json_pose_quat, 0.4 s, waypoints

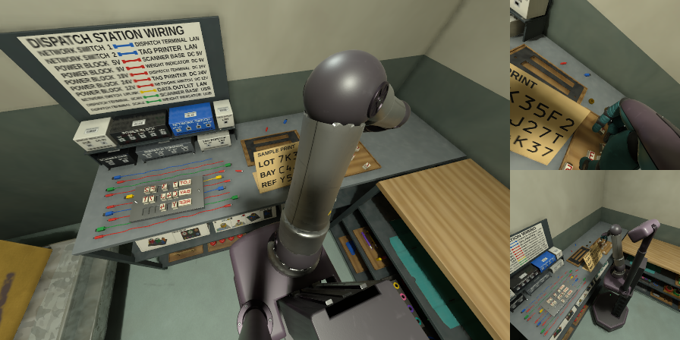R 370 -348 267, -1 0 -100, 99 -12 -1, 25, tips 15 19 124, 15 74 125, 6 43 74, -10 40 66, -22 39 60. Base. Camera 9 130 773, 54 -18 -82, -32 -95 0
{"arm": {"position": [0.370, -0.348, 0.267], "rotation": [0.004, -0.749, -0.662, 0.003], "gripper": 0.025, "thumb": [0.015, 0.019, 0.124], "index": [0.015, 0.074, 0.125], "middle": [0.006, 0.043, 0.074], "ring": [-0.010, 0.040, 0.066], "little": [-0.022, 0.039, 0.060]}, "base": [0.000, 0.000, 0.000]}

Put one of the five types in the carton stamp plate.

{"arm": {"position": [0.361, -0.417, 0.150], "rotation": [0.001, -0.752, -0.659, 0.001], "thumb": [0.015, 0.019, 0.125], "middle": [0.006, 0.044, 0.074], "little": [-0.021, 0.039, 0.060]}}
